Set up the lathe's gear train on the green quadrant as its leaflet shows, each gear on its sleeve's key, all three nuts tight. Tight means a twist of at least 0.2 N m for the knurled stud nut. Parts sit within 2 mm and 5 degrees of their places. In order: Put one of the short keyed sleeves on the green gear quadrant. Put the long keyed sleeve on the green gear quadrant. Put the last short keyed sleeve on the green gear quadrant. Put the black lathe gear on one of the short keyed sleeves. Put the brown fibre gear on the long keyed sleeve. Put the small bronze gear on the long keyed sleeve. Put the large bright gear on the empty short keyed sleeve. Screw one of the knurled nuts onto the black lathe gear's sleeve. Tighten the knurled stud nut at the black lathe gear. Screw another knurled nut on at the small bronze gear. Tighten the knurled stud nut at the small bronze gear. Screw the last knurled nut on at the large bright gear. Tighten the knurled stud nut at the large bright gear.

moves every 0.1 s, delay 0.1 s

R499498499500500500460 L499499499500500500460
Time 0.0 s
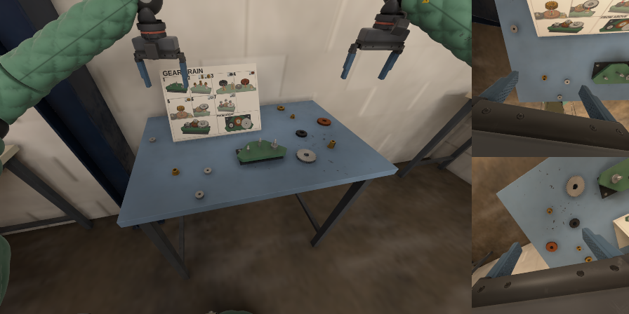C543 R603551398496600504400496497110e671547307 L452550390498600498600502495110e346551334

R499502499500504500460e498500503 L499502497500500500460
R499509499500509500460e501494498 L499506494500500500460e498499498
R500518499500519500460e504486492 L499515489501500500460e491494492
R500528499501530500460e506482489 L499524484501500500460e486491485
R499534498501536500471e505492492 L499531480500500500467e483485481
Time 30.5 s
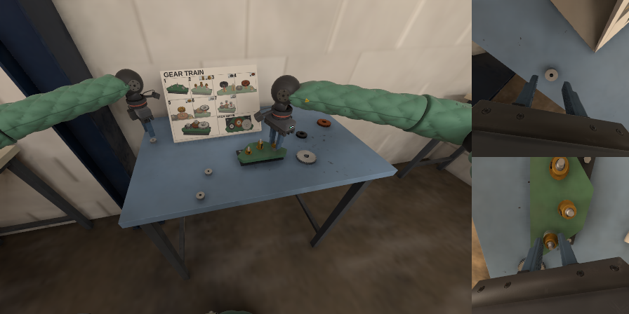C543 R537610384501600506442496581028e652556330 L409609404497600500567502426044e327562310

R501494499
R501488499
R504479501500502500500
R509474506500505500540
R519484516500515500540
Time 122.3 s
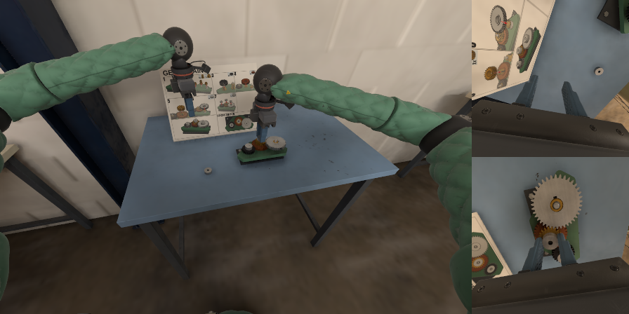C543 R524604388498600495528496404026e639565340 L458579394497600501537502407044e350546337

R501500498500500500500
R501498498501484500500
R500495499500463500500
R500495499500450500500
R500497499500446500500
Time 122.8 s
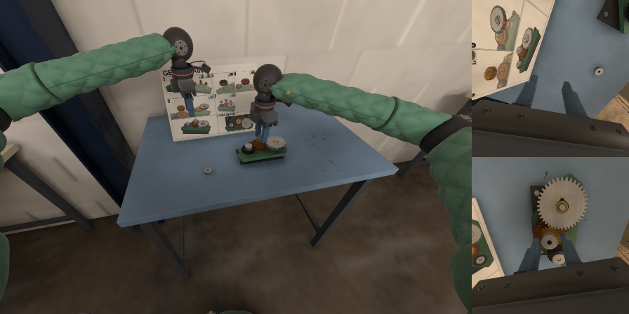C543 R524603388499600494557496418035e638565340 L458579394497600501537502407044e350546337

R501498499500446500500
R500498499500446500500e497499502
R500498499500446500500
R501499499500446500500
R501499499500447500500
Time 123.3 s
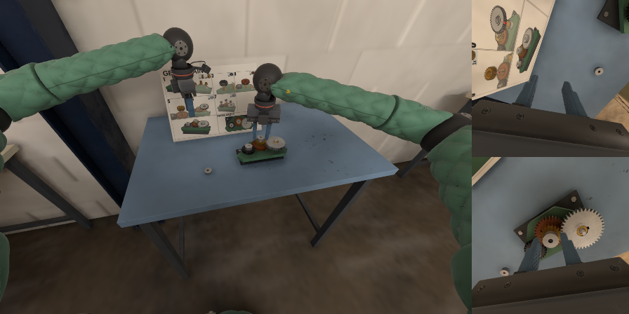C543 R522603388505600496600496505035e638564340 L458579394497600501537502407044e350546337

R501499499500446500500
R501499499500447500500e499499501
R501499499500446500500
R501498499500446500500
R501498498500446500500
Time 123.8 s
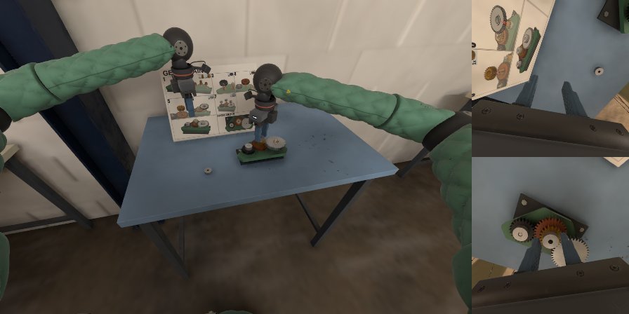C543 R522603387506600502549495587035e639563340 L458579394497600501537502407044e350546337

R501498499500445500500
R500498499500447500500
R500499499500446500500e497500502
R500499499500447500500
R501498499500447500500
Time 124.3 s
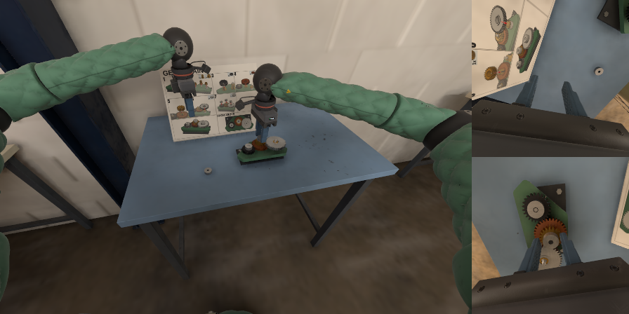C543 R523603386502600506451496587035e639562340 L458579394497600501537502407044e350546337

R501498499500446500500
R501499499500447500500
R501499499500447500500e499499501
R500499499500446500500
R500499499500447499500
